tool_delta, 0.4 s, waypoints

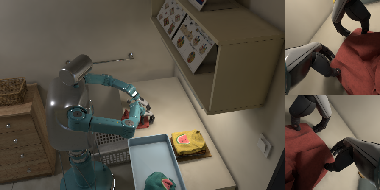R -8 1348 1458, -6 100 -3, 88 7 46, 43, tips 15 18 124, 21 76 125, 4 76 125. L -39 1349 1584, -7 100 1, -99 -7 8, 44, tips 15 -17 124, 21 -76 125, 4 -76 125. Base. Camera 1378, -2 60 80, 100 3 0

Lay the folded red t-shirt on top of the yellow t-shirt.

R501498506499500500499t500500500i500500500m500500500 L501500505501500500501t500500500i500500500m500501500 B500500500
